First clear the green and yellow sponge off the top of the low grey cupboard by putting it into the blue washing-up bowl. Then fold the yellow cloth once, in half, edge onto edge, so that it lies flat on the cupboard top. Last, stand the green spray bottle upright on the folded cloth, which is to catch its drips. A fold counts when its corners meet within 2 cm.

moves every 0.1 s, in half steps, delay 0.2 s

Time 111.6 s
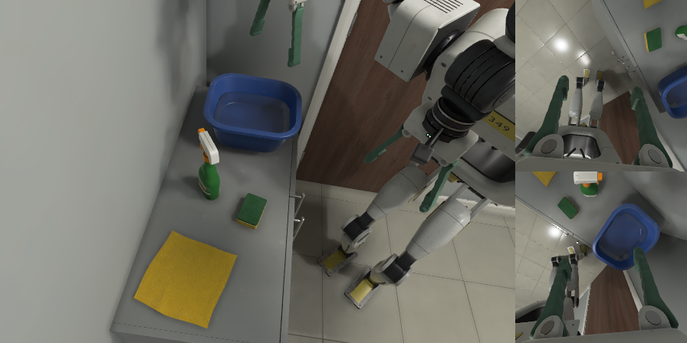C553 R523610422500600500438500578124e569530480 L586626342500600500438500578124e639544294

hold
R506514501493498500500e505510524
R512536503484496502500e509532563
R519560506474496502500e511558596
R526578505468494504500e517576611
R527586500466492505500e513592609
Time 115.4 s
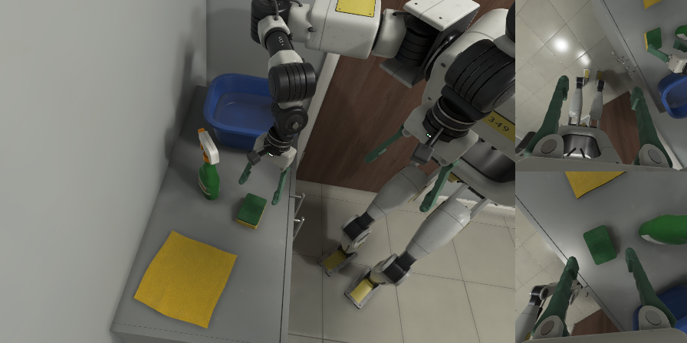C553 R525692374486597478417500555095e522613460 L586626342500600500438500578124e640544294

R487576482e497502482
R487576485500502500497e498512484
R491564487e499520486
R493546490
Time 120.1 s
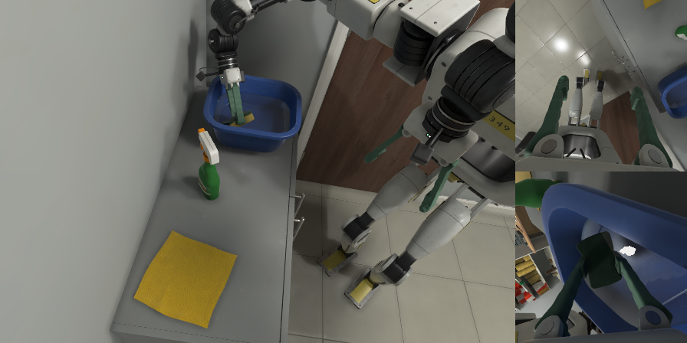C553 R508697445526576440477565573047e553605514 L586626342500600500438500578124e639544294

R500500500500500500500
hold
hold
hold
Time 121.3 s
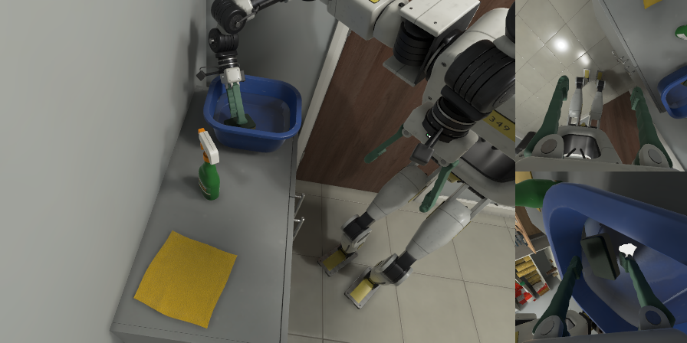C553 R508693446526576440477565573081e554604515 L585626342500600500438500578124e639544294

R519412461502490516500
R525424437503486520500
R523444413504484522500
R518464400504486519500
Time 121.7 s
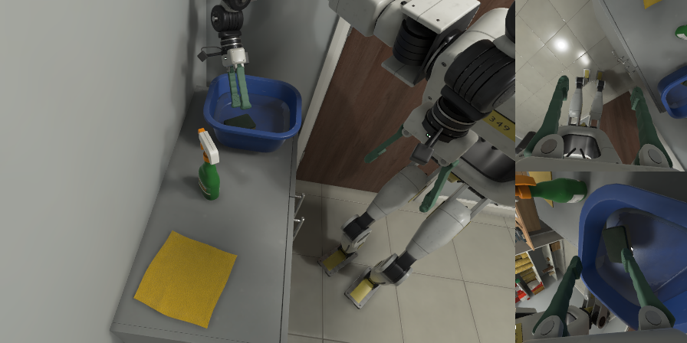C553 R511673439521580443465560572081e559601518 L586626342500600500438500578124e639544294

R515480392504486519500
R511488390503486520500
R510496389501486519500
R508500390503486518471
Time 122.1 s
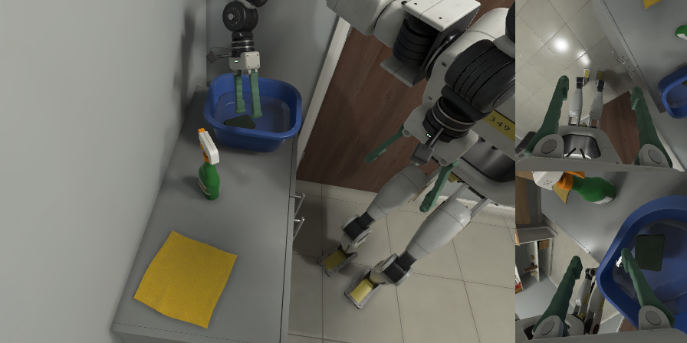C553 R515667417514584448449551569081e552603512 L586626342500600500438500578124e639544294

R506504389504484519500e432504428
R503508389504486519460
R503508389504486519460
R504514390507486520467
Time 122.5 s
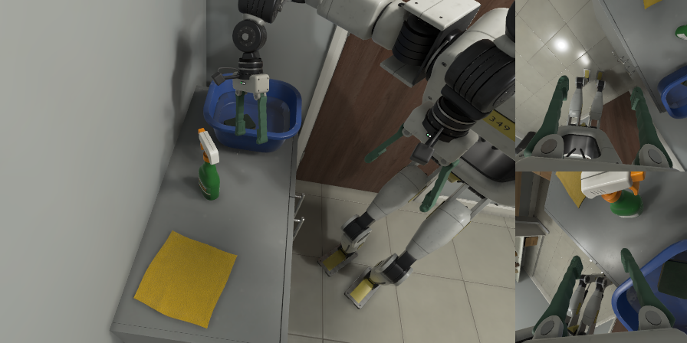C553 R516668396509587452436542565068e538604497 L586626342500600500438500578124e639544294

R500516391507486520500
R498518390506486518500e450496385
R497520391506484518500e460484388
R492520392507484520500e467486380
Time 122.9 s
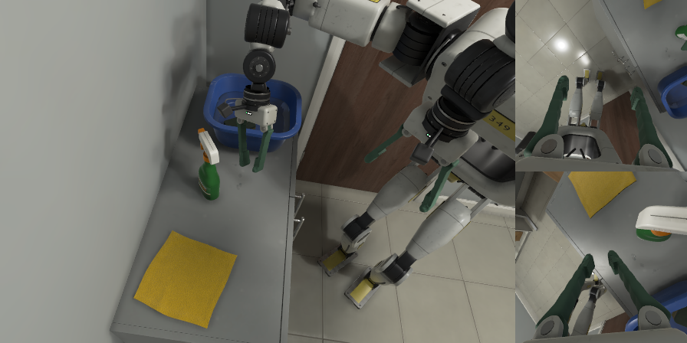C553 R517672370501590457424528558029e526605474 L586626342500600500438500578124e639544294

R492524394507486520500e475496377
R489528394509486518500
R485532395509486518500
R480534395509486518500
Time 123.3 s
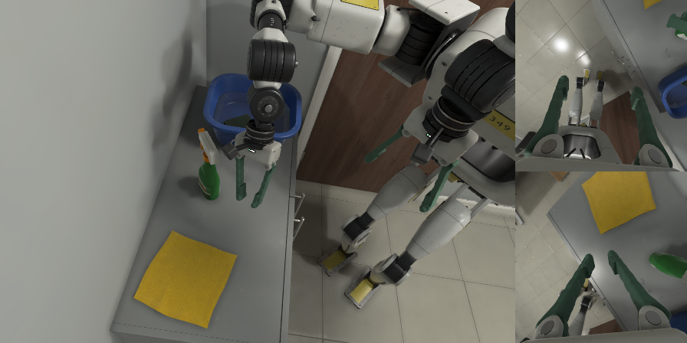C553 R515677347494592462415514550029e520604447 L586626342500600500438500578124e639544294

R475542402509484518500
R468548409509484518500e515506392
R462550421507486517500
R459548434506488515500
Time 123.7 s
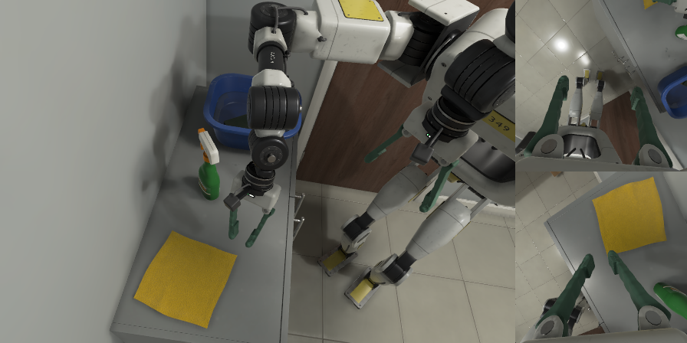C553 R511684328487594467409502541029e522605422 L586626342500600500438500578124e639544294

R465540452507490512500
R475530469504494509500
R487514485
R493506498500498503500
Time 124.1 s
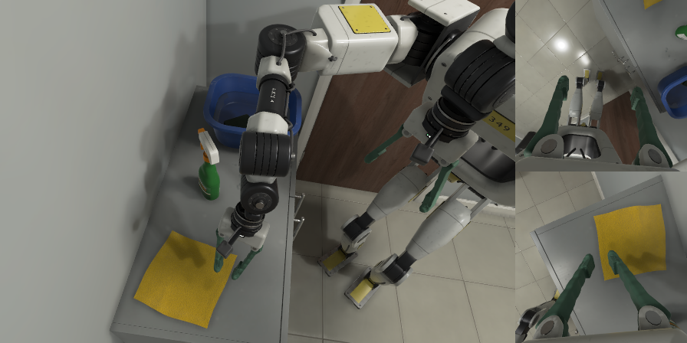C553 R504694314481594471406491533029e527607407 L586626342500600500438500578124e639544294

hold
hold
R497528500497502502500
R496554501494502502500
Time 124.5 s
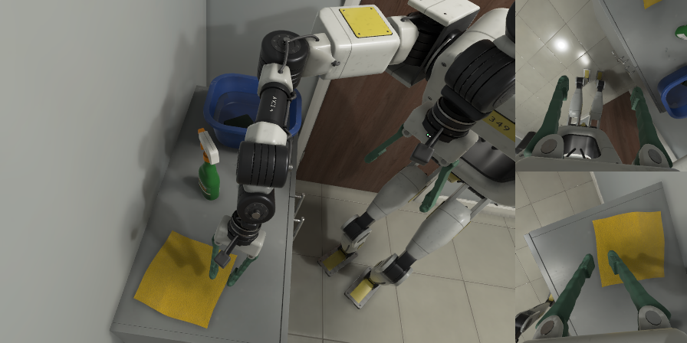C553 R503694313480594471406490532029e527608406 L586626342500600500438500578124e639544294

R497568502494500502500
R496562501e502534509
R497554500e504526502
R500540497498500501500e503518498
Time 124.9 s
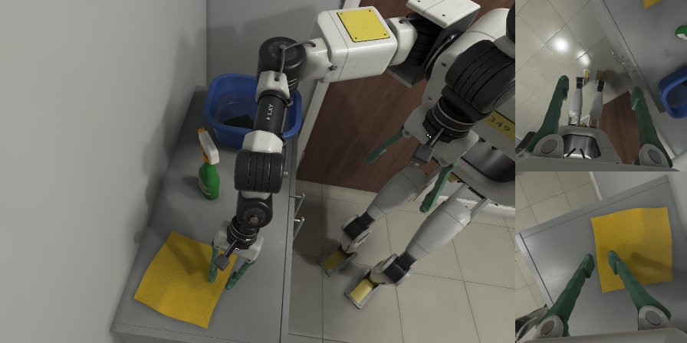C553 R502705313479592468406490533029e527615408 L586626342500600500438500578124e639544294

R502524499
hold
hold
hold
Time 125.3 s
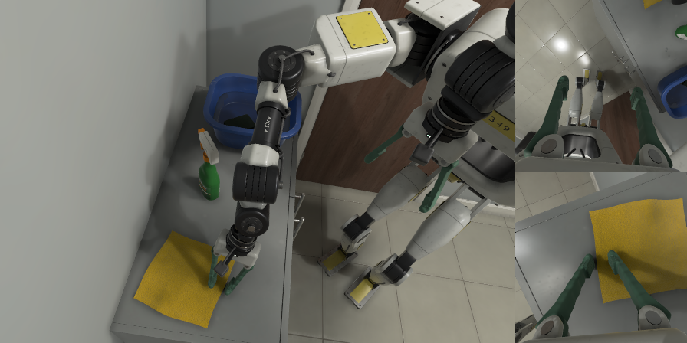C553 R502712313478592467406489533029e527618408 L586626342500600500438500578124e639544294

hold
R500504500
R500506500
R500508500
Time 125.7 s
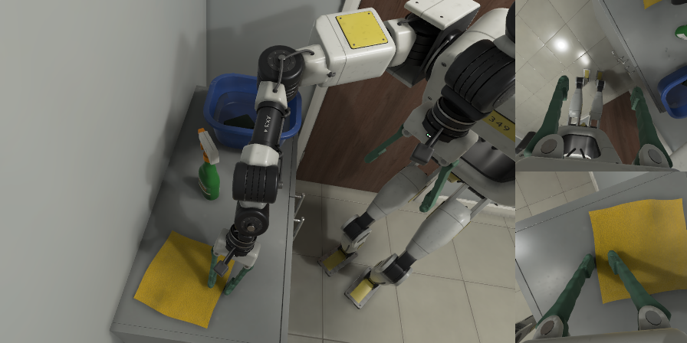C553 R502712313478592467406489533029e527618408 L586626342500600500438500578124e639544294

R500508500
R501510502
R501510502
hold
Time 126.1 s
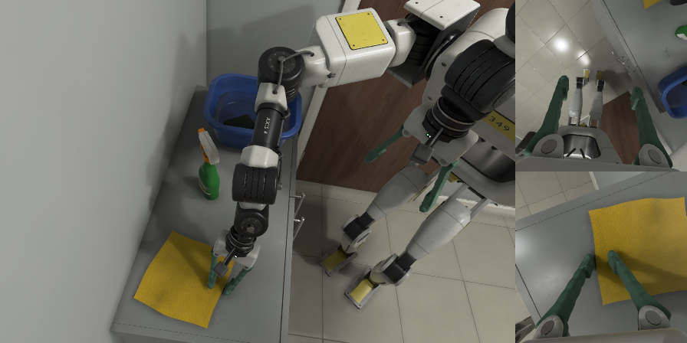C553 R502713313478592467406489533028e527619408 L586626342500600500438500578124e639544294

R500512500
hold
hold
R500510500500500500490
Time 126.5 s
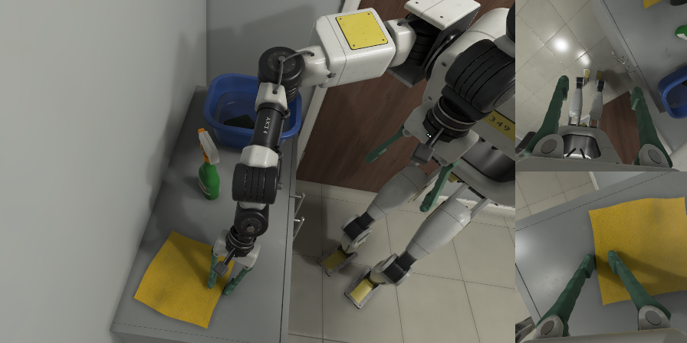C553 R502714313478592467406490533028e528619408 L586625342500600500438500578124e639544294

R500510500500500500490
R500510500501500502490
R495508504501500502490
R495508504500500500491
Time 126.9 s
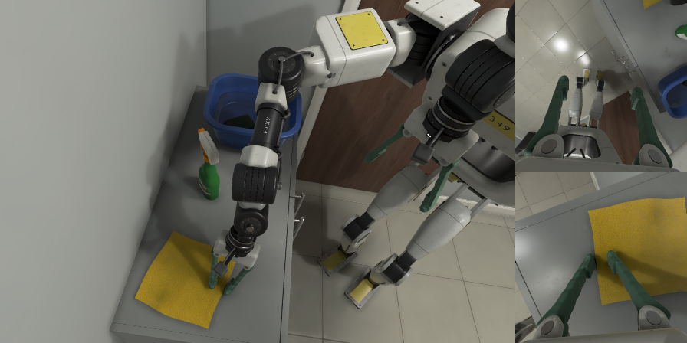C553 R502714313479592467406490533019e528619408 L586626342500600500438500578124e639544294

R498508501500500500494
hold
hold
hold
